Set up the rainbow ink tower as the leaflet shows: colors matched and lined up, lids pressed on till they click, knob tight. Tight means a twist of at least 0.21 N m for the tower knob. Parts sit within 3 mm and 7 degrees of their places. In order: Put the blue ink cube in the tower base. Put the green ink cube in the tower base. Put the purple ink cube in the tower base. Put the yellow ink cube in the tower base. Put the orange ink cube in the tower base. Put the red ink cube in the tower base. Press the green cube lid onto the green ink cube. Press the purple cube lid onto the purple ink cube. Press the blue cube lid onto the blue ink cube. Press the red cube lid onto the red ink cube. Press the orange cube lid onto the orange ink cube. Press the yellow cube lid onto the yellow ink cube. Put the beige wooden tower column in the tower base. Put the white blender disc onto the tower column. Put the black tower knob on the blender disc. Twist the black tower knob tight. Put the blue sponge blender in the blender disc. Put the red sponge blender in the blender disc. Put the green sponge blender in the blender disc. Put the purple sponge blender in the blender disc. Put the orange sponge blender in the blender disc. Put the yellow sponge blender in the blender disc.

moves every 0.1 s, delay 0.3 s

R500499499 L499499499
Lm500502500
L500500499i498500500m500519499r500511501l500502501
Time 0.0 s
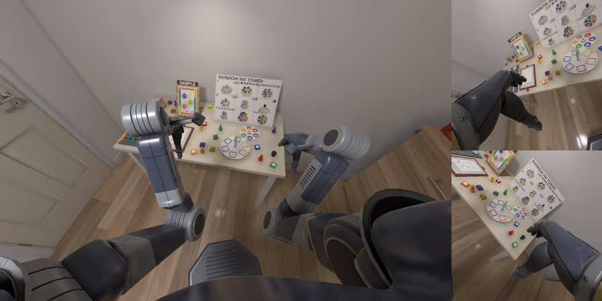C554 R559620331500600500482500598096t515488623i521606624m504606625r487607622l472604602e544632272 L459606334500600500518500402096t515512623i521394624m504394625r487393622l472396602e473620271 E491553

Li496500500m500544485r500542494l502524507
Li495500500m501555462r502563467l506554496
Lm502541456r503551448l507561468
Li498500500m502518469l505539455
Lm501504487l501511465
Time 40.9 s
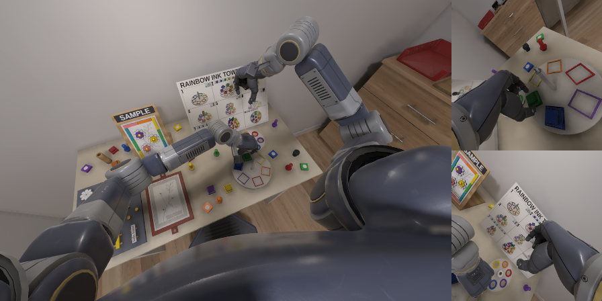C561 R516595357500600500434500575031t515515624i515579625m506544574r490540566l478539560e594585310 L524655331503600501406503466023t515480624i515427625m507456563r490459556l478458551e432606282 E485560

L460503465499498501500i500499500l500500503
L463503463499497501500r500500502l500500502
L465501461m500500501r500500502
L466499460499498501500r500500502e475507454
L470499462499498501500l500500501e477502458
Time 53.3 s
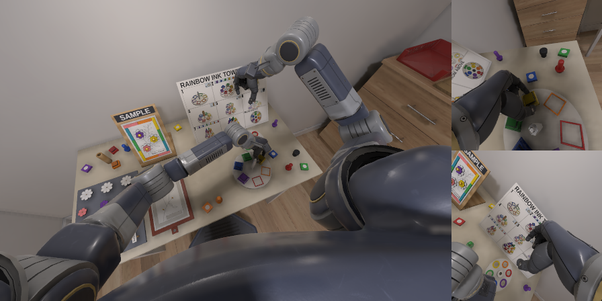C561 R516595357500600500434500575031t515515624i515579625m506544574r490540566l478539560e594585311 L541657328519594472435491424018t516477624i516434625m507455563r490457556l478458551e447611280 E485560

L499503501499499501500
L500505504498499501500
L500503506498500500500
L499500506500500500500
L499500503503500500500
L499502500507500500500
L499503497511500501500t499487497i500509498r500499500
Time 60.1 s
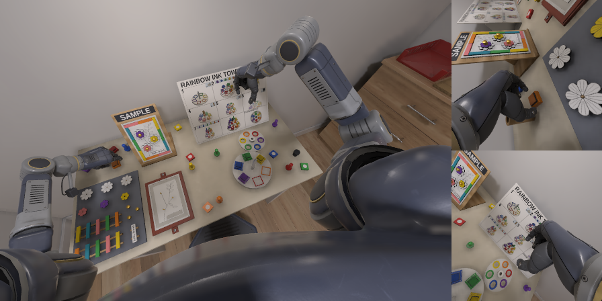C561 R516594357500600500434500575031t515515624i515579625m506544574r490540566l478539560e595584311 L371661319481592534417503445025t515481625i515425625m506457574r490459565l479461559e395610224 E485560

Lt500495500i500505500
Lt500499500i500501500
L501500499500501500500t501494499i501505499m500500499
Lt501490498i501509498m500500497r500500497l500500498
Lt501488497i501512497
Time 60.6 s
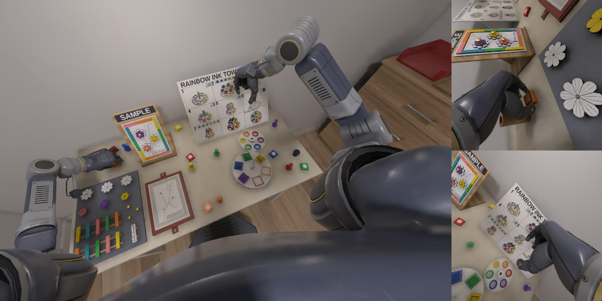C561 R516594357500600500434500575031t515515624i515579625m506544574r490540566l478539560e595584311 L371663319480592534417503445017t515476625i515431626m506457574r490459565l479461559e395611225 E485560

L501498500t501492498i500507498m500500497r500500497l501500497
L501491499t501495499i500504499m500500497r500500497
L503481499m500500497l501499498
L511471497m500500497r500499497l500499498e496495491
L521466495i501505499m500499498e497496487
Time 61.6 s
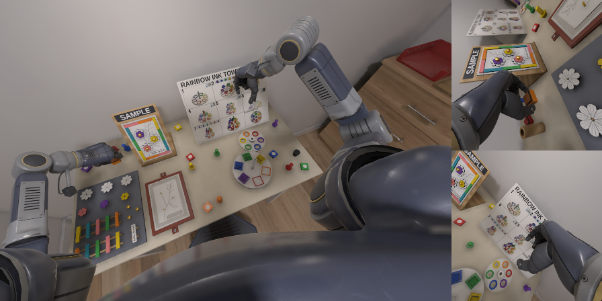C561 R516594357500600500434500575031t515515624i515579625m506544574r490540566l478539560e595584311 L383647317481592534416502446017t515475624i515431625m506456567r490458559l479460554e395610219 E485560

L553492489498509500500t500495499i500505499e506506498
L553494489498509500500m500501500
L553494489498509500500m500500501r500500501l501500501
L552494488498510501500
L551494487498511501500
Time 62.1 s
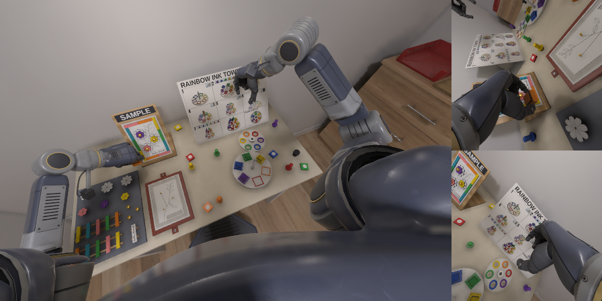C561 R516595357500600500434500575031t515515624i515579625m506544574r490540566l478539560e595584311 L412640312485593534409500459017t515475624i515431625m506456565r490458558l478459553e399613215 E485560

L550495487498511501500e499500512
L550497488498510501500
L552498488498510501500
L554499487498511501500
L553497489498510501500
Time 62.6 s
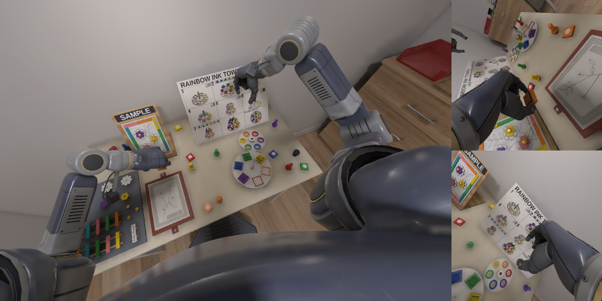C561 R516595357500600500434500575031t515515624i515579625m506544574r490540566l478539560e595585311 L440638307489594532403496477017t515475624i515431625m506456566r490458559l479459554e401616218 E485560

L552496491498510501500
L552496491498510501500
L552497491499510501500
L552497492499509501500
L553497493499509501500t499494499i501507499
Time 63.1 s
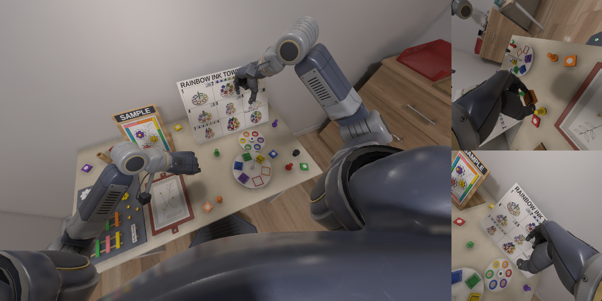C561 R516595357500600500434500575031t515515624i515579625m506544574r490540566l478539560e595585311 L470636302492595530400493496017t515475624i515431625m506456566r490458559l479459554e403617233 E485560

L554499495499508500500t499492498i501508498m500500499r500500499l500500499
L555500498500508500500t500491498i502509498m500500498r500500498l500500498
L554501502500506500500t501490498i502510498m500499498r500499497e532488544
L554502505500504500500t501489497i501511497m500499498l500499498
L553505509
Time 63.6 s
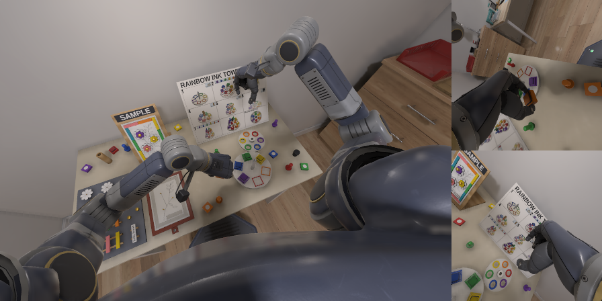C561 R516595357500600500434500575031t515515624i515579625m506544574r490540566l478539560e594584311 L499636299495596528401491513016t514475624i515432625m506456565r490458559l479459553e412616258 E485560

L552507512
L548511515i502510498
L544515516
L538522515
L531527513
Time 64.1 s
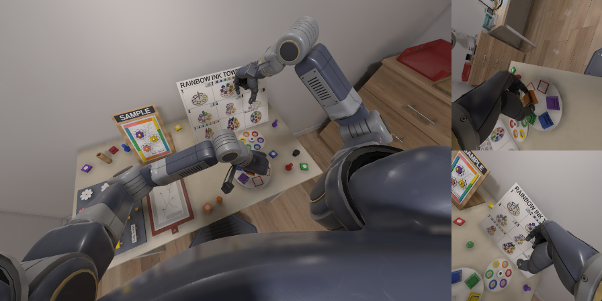C561 R516595357500600500434500575031t515515624i515579625m506544574r490540566l478539560e594585311 L529639304495596528402490518017t514475624i515432625m506455563r490457556l478458551e433610279 E485560

L520528510e516499501
L509526507
L502519504
L500512501t502491499i501509498
L500506500t502492499i501508498
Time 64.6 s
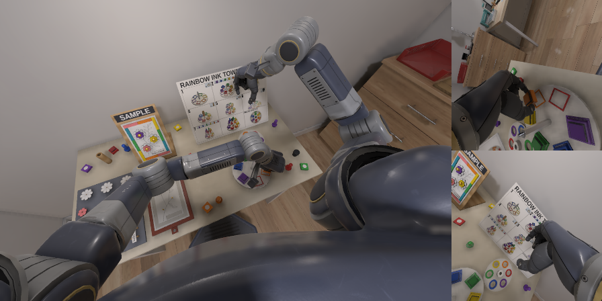C561 R516595357500600500434500575031t515515624i515579625m506544574r490540566l478539560e594584311 L546652312495596528402490518017t514475624i515431625m506455563r490457556l478458551e449607284 E485560

Lt501496500i500504499
L499499499m500501502r500501501l500501501
Lr500501502l501501502
Lt500495499m500501503
hold
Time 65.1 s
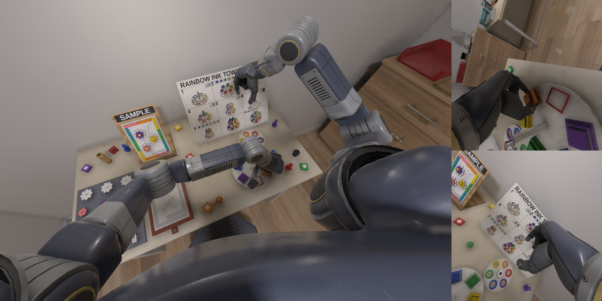C561 R516595357500600500434500575031t515515624i515579625m506544574r490540566l478539560e594584311 L546657313496596529402490518017t515475625i515431625m506455563r490457556l478458551e450608283 E485560

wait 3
L498500499
hold
L499499498
hold
hold
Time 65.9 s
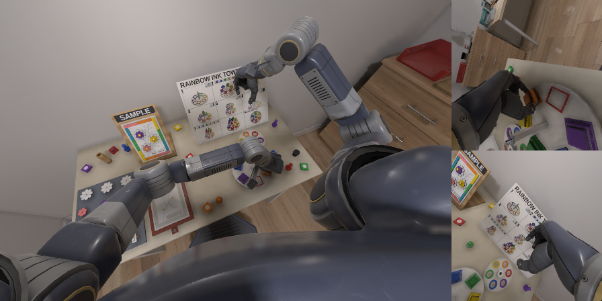C561 R516595357500600500434500575031t515515624i515579625m506544574r490540566l478539560e594585311 L546657313496596529402490518017t515475625i515431625m506456566r490458558l479459553e449608283 E485560

L499503499505500500500
L500505498509500501500
L502504500507500500500
L505501502
L503501502502500497500
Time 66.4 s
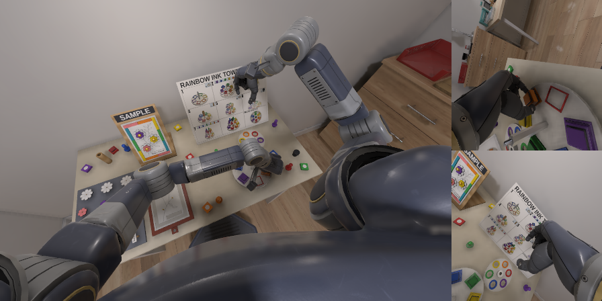C561 R516595357500600500434500575031t515515624i515579625m506544574r490540566l478539560e594584311 L546658313496594533402489518017t515475624i515431625m506456566r490458558l479459553e449609282 E485560

L500501500504500494500
L497503498506500491500t499492498i501504499r499500501
L496504497507500489500t499490498i501505499m500500499r499500500
L497503498505500493500t499490498i501506499m500499498r500500499l500500499
Lt499490498i501508499r500499498
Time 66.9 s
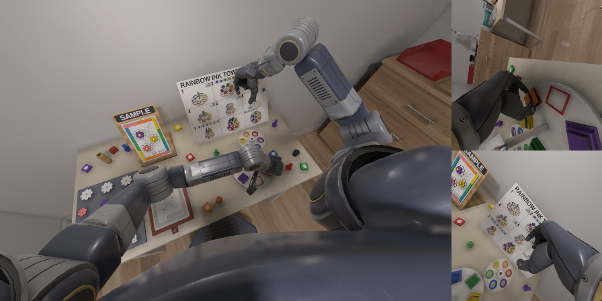C561 R516595357500600500434500575031t515515624i515579625m506544574r490540566l478539560e594585311 L547659314501591541402493517018t516477625i515433625m506456566r490458558l479459553e448611280 E485560

Lt500491498m500499498r500499498l500499498
Lt500490498i501509498
R500500498 Lt500492498i501507498
R505500495500499500500 L500501499t500497500i500502500l500501501
R513502490500498500500 Lt500501500i500499500m500500501r500500501
R522510485499496501500 L500500499t500502500i500497500
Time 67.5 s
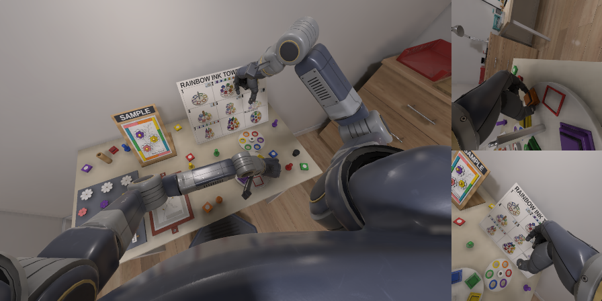C561 R516595357500600500434500575031t515515624i515579625m506544574r490540566l478539560e594585311 L547660313508589546401500517017t515476624i516432625m506455564r490457557l478458551e443616275 E485560

R529518482499493501500 L500498499t500503500i500496500
R533523480499490502500 L499490499t500504500i500495500
R534526479498489502500 L497479498t500508500i500493500m500501504r500500502l501501502
R533527479498489502500 L492469494t500506500m500500506r500502506l501502503e492494506
R533527479497488502500 L485463489t500503500m500500506l501501505e487495504
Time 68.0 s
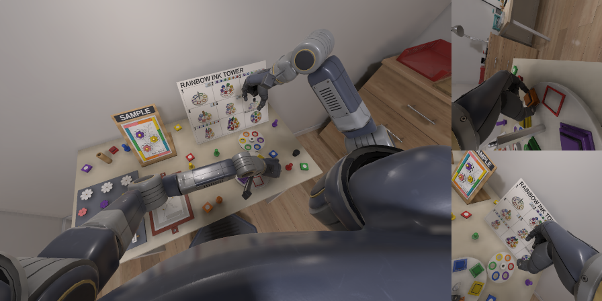C561 R526599352499600499429500571031t515515624i515579625m506544574r490540566l478539560e600591301 L547659313508589546401500517021t515478624i515429625m506455564r490457557l478459552e443616275 E485560

R535527480497487502500 L472464484m500501505r500500503e479500497
R536528481497486501500 L462468481500499500500m500501504r500500502l500500503e471504489
R536529482497486501500 L456475481500498500500r500500502
R536530483497486501500e500506476 L453481483499497501500l500500502
R535530484497486501500e502502481 L449486486497494501500
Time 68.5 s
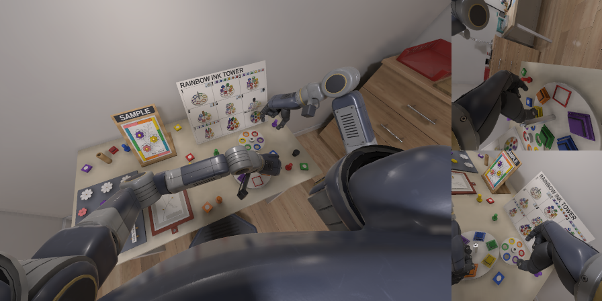C561 R545615341494600494416498554031t515515624i515579625m506544574r490540566l478539560e604605277 L540643309508588546401501517031t515485624i515422625m506456571r490459563l479461557e437614275 E485560

R535529484497486501500 L447488489496492501500r500501501
R536528483497487501500 L447491493496491501500
R536528482497487501500 L447494496496490501500
R536529482497488500500 L446496498496490501500e474500465
R535529484497489500500 L446497501495490501500
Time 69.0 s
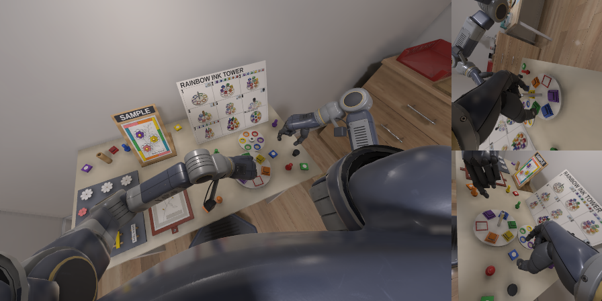C561 R565631333494599487405498530031t515515624i515579625m506544574r490540566l478539560e604609264 L514633301505589544400501508030t515484624i515422625m506456574r490459565l478461559e420619260 E485560

R533527487498490500500 L446498502495489500500
R530526489498492500500 L446499502495488500500
R525523491499495499500 L445499503495488500500
R518519493500497499500e504495501 L445499505495488500500
R510513496 L445499508496488499500
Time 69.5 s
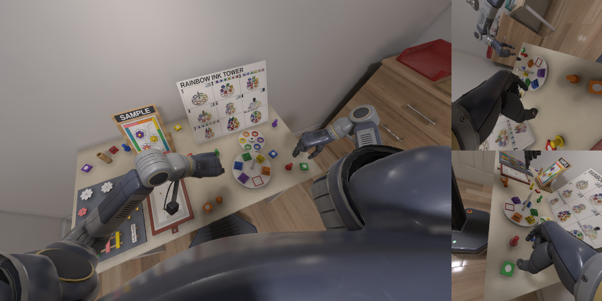C561 R585648324495598481400497509031t515515624i515579625m506544574r490540566l478539560e605608261 L485630300497593538401502489030t515484624i515422625m506456574r490460566l479461560e407620239 E485560

R503508498 L444499509496488499500
R500504499 L444500508495488499500
L444501508495488499500
L446502509496487498500
R499499499 L449503510496487498500
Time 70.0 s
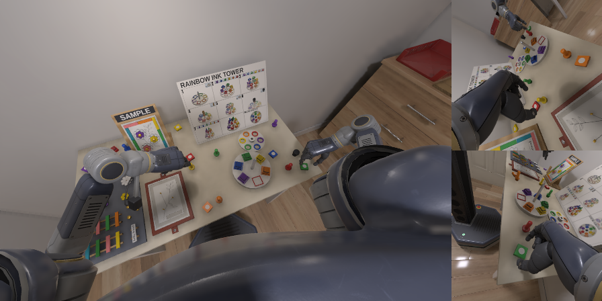C561 R594657322497598480400497503031t515515624i515579625m506544574r490540566l478539560e606607262 L454630303492595529406502466030t515484624i515422625m506456574r490460566l479461560e401616223 E485560

L449501512496488498500
L448499514496488498500e487488503
L448500515497488498500e486487505
L450501516497488498500e487488507
L450503517497488497500e489489511
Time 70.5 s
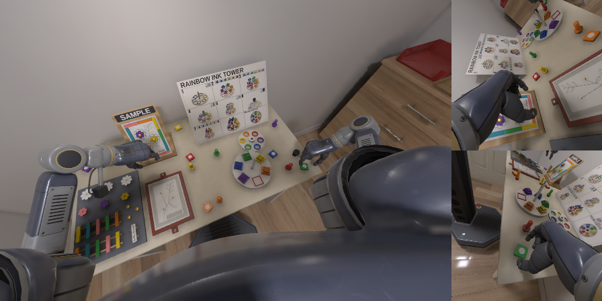C561 R594658322497598480400497503031t515515624i515579625m506544574r490540566l478539560e606607262 L425631308490598518416502445030t515484624i515422625m506456574r490460566l479461560e397612218 E485560

L450505518497488497500e489488513
L451505521498488498500e489487517
L452504524498488498500e489485522
L452506526498489497500e489484526
L453509528498490498500e492484530
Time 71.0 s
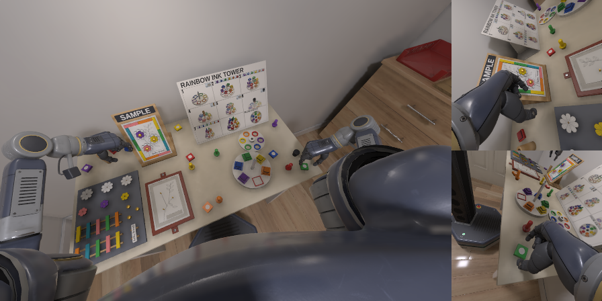C561 R594658322497598480400497503031t515515624i515579625m506544574r490540566l478539560e606607261 L397632316493599510431502427030t515484624i515422625m506456574r490460566l479461560e390605223 E485560

L457515529499490498500e495485534
L462522529499490498500
L469529524499491498500
L478533519499493499500
L487532512500494499500
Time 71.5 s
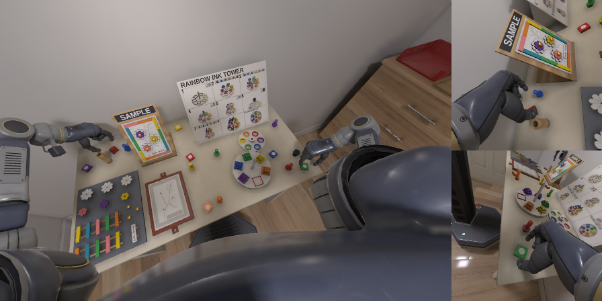C561 R594658322497598480400498503031t515515624i515579625m506544574r490540566l478539560e607607261 L371637331498600504448502415030t515484624i515422625m506456574r490460566l479461560e385596238 E485560

L494527505500496500500
L499519500500497500500
L500511500
L500506499
hold
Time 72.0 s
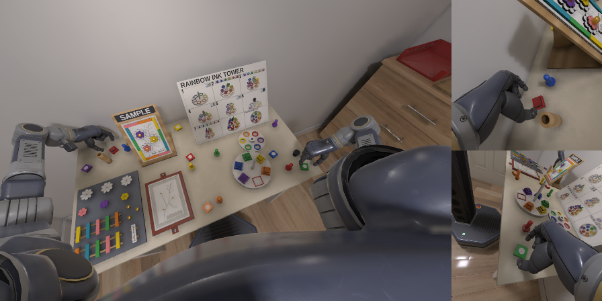C561 R594658321497598480400498503031t515515624i515579625m506544574r490540566l478539560e607607261 L360654339501600502459502409030t515484624i515422625m506456574r490460566l479461560e388594253 E485560

hold
hold
hold
L501508497t500495500i500504500
L502516495500499500500
L502515497t500495500i500504500
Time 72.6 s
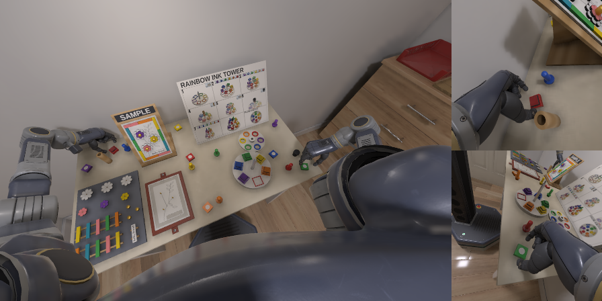C561 R594658322497598480400497503031t515515624i515579625m506544574r490540566l478539560e607607261 L359657340501600502461503408030t515484624i515422625m506456574r490460566l479461560e389595254 E485560

L501509498t500496500i500504500
Lt500496500i500504500
L500500499t500496500i500504500
Lt500496500i500504500
Lt500499500i500501500
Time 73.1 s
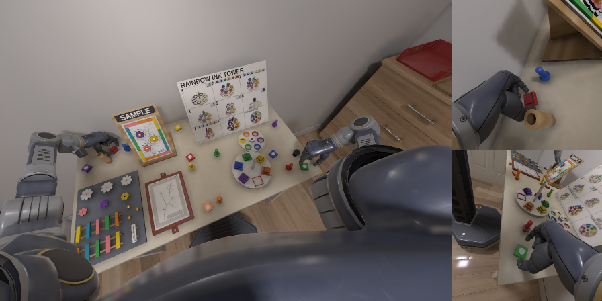C561 R594658322497598480400497503031t515515624i515579625m506544574r490540566l478539560e607607261 L360663339501600502461502408022t515479624i515427625m506456574r490460566l479461560e391597254 E485560

Lt500496499i500503499
Lt500492498i500508498m500500498r500500498l500500498
L500498499t501489497i501511497m500500497r500500497l501500497
L499491499m500500497r500500497
L498481498500499500500t501490498i502511498m500500497r500500497l501499497
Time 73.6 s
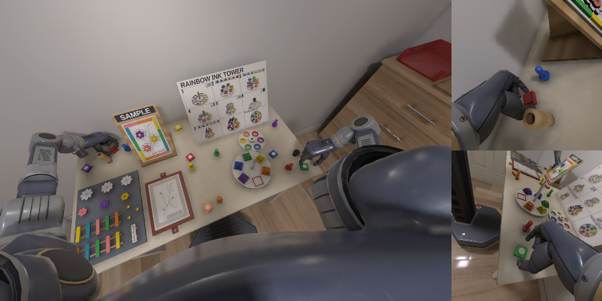C561 R594658322497598480400497503031t515515624i515579625m506544574r490540566l478539560e607607261 L360663339501600502461503408018t515476625i515430625m506456574r490460566l479461560e391597255 E485560

L500470498500498500500m500500497r500500497e490494487
L505460498500497499500t500490498m500500497r500500497l500500498e489493484
L509453498500496499500t500489498m500500497r500500497l500500498e489492483
L512448498500495499500
L515449495500495499500m500500497r500499497l500499498
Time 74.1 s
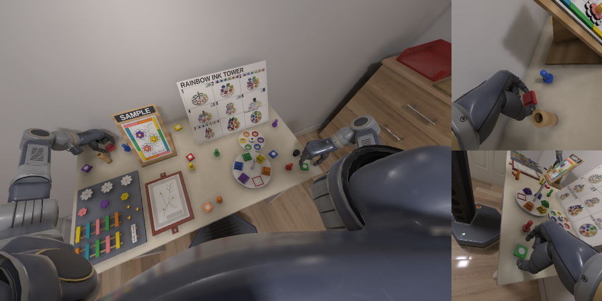C561 R594658321497598480400497503031t515515624i515579625m506544574r490540566l478539560e607607261 L359655339501600502463503407016t516475624i516431625m507456569r490460561l479460555e388596251 E485560

L518450493500495498500
L522452493500494498500m500500497l500499498e492490487
L527454494501494499500m500499498r499499499e492489489
L534457494501495499500
L539460494500494498500
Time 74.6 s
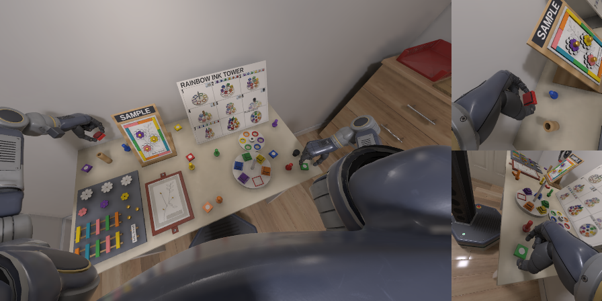C561 R594658322497598480400497503031t515515624i515579625m506544574r490540566l478539560e607607261 L367628337502600503471503404016t515475624i516431625m507456565r490459557l479459552e383592241 E485560

L541465495500494498500r500498499
L544470495500494498500e497492502
L549475496500494498500e497490506
L552478497500494499500e498490511
L553485499500493499500e500492516
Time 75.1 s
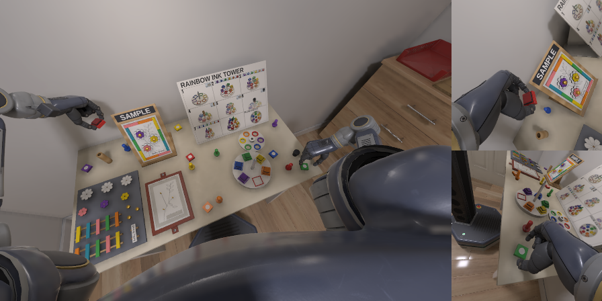C561 R594658322497598480400497503031t515515624i515579625m506544574r490540566l478539560e607607261 L386606335504600504483505402017t515475624i516431625m507455563r490458556l478459551e380588237 E485560

L552491501501493498500
L552495503501493498500
L553496504500494498500
L553500504500494498500e510493533
L551505503501493499500e513494533
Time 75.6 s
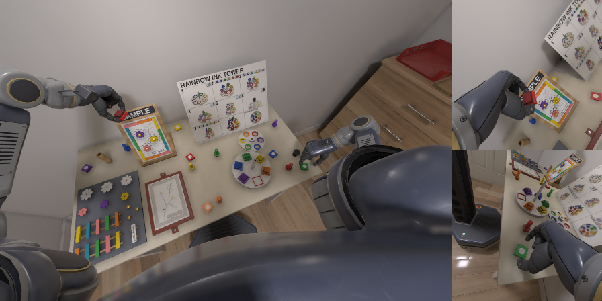C561 R594658322497598480400497503031t515515624i515579625m506544574r490540566l478539560e606607261 L414596335505600506495506400017t515475624i516431625m507455563r490457556l478459551e380583244 E485560

L551509501501493499500e517498534
L553512499501493498500e522500536
L552515495501493499500
L550517491501493499500
L548519487501493499500
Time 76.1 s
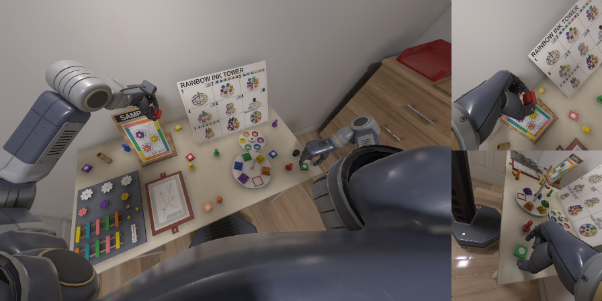C561 R594658322497598480400498503031t515515624i515579625m506544574r490540566l478539560e606607261 L443597338506600508508507401017t515475624i516431625m507455563r490457556l478459551e386581262 E485560

L545521486501493499500e531507527
L544522484501494499500e533507525
L544523483501494499500e537510523
L543523481501493499500e541513520
L541523480501493499500e542513516
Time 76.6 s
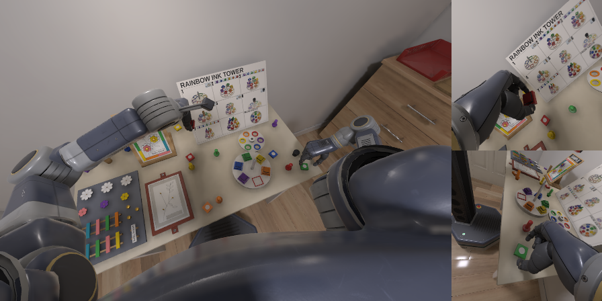C561 R594658322497598480400497503031t515515624i515579625m506544574r490540566l478539560e606607261 L470608334507599510521509403017t515475624i516431625m507455563r490457556l478459551e401584279 E485560

L540522479501494499500e543513513
L540522477501494499500e545513510
L540523475501494499500e547513506
L540525474501495499500e547514501
L540526474501495499500e547514497
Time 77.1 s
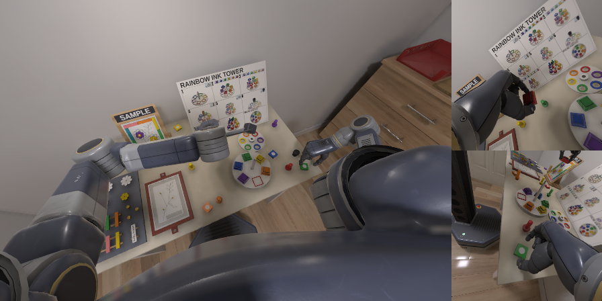C561 R594658322497598480400497503031t515515624i515579625m506544574r490540566l478539560e606607261 L494620325507599513533510406017t515475624i516431625m507455563r490457556l478459551e423590290 E485560

L540527474501495499500e548513494
L539528474501495499500e546513490
L536529475500495499500e543512487
L531529480500496499500t502490498e537509486
L526527485501497499500
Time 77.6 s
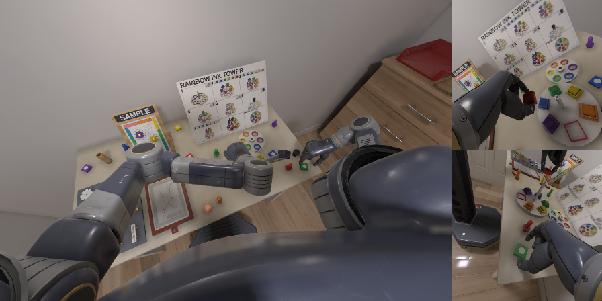C561 R594658322497598480400497503031t515515624i515579625m506544574r490540566l478539560e606607261 L517635312507599516543511411017t515475624i516431625m507455563r490457556l478459551e449598291 E485560

L518524488501497500500
L510521491
L505517495500499499500
L502511497
L500505498
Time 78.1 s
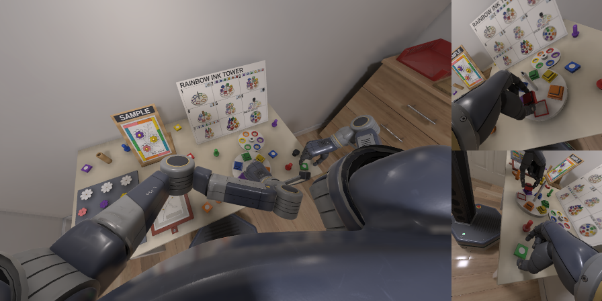C561 R594658322497598480400497503031t515515624i515579625m506544574r490540566l478539560e606607261 L533650303505598517551512415017t516475624i516431625m507455563r490457556l478459551e468603284 E485560

hold
hold
hold
Lt500489498
hold
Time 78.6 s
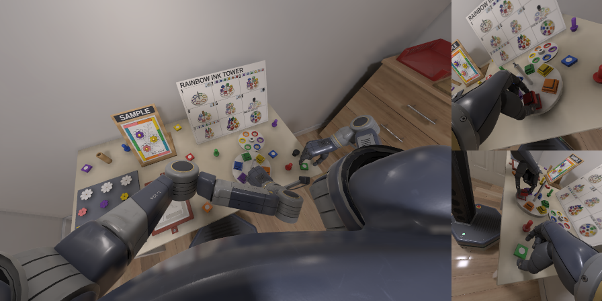C561 R594658322497598480400497503031t515515624i515579625m506544574r490540566l478539560e606607261 L535656302506598517551512415017t516475624i516431625m507455563r490457556l478459551e469605282 E485560

hold
L502504499499503502500
L503508499498505504500
L501506496499504503500
L497502493
L497501495497500502500
L499502498493500504500
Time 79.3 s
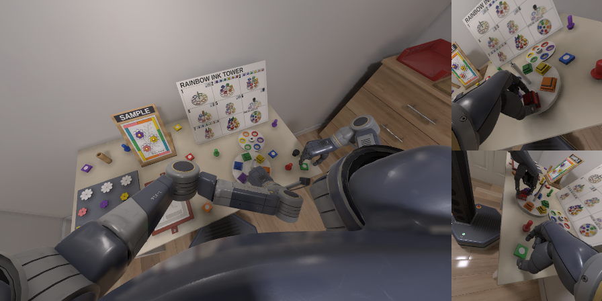C561 R594658322497598480400497503031t515515624i515579625m506544574r490540566l478539560e606607261 L536658302504599516548512413017t516475625i516431625m507455563r490457556l478459551e470605282 E485560

L500503500490500505500t498491497
L500504501489500505500
L500503500492500504500e506493503
L499501499
hold
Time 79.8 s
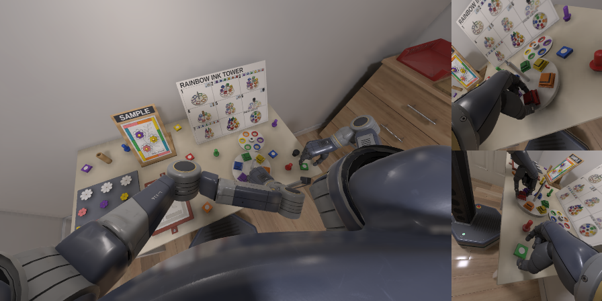C561 R594658322497598480400497503031t515515624i515579625m506544574r490540566l478539560e606607261 L535659301499600507546507411016t517474624i516430625m507455563r490457556l478459551e471604281 E485560

hold
R497503499t500505500i500495500 L499501498t499495499i500506499
R494507499 L500502498t500499500i500501500
R495510498i500495500 L499501498t500502500i500498500
R498512498t500504500i500496500 L499500498t500503500i500497500
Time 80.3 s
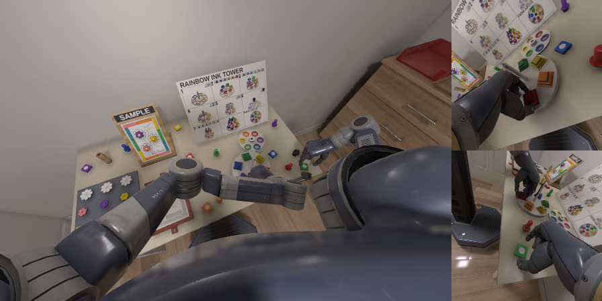C561 R594658322497598480400497503031t515515624i515578625m506544574r490540566l478539560e606607261 L536659301495600500546502411016t516474624i516431625m507455563r490457556l478459551e473602282 E485560

R500509498i500496500 Lt500504500i500496500
R499505499t500503500i500496500 Lt500507500i500493500m500501503r500501502l500501501
Rt500504500i500496500 Lt500507500i500493500m500500506r500503503l501503503
Rt500504500i500496500 L499499499t499505500i499496500m500500506r500501505l501502505
Rt500504500i500495500 Li499499500m500500506r500501503l500501503
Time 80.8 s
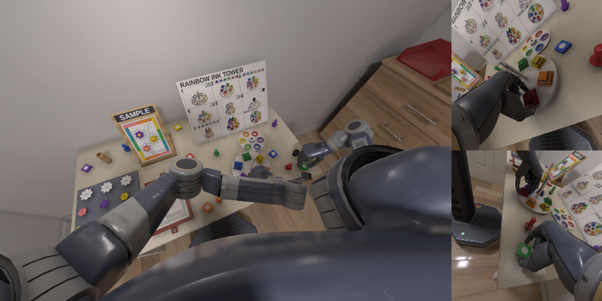C561 R592663321497598480400497503021t515522624i515571625m506544574r490540566l478539560e604609261 L536659301495600500546502411022t516478624i516426625m507455563r490457556l478459551e473602282 E485560

Rt500503499i500496499 Lm500501505r500499505l500500502
Rt501510498i501490498m500500497r500500497l501500498 Li500501500m500501504r500501505l500500502
Rt501516496i502484495 Lr500501505
Rt501517496m500500497r500500497l501500497 Lr500500502l501500502
Rt501518495i502483495m500500497r500500497l501500497 Lm500500501r500500501l501500502
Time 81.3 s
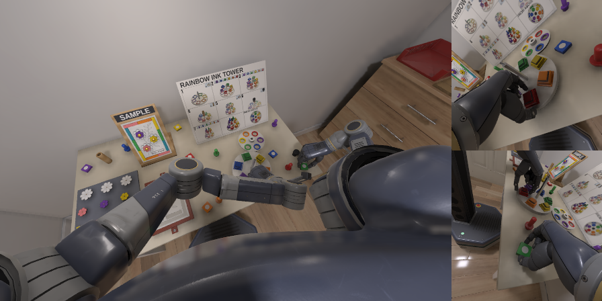C561 R592663321497598480400497503017t515524624i515568625m506544574r490540566l478539560e604609261 L536659301495600500546502411030t515484624i515421625m507456572r490459562l478461556e473602282 E485560

Rm500500497r500500497
Rm500500497r500500497l500500498 Ll500500502
Rm500500497r500500497l500500498
hold
Rm500500497r500501497l500501498 L499495499
